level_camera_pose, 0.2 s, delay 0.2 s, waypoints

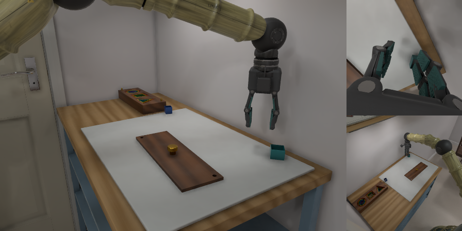R 244 258 705, 0 100 0, 94 0 -34, 51. Base. Camera 358, -1 32 95, 100 2 0
R561565426500600500594500466051 B500500500

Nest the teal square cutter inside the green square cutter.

R571570415500600500596500471051
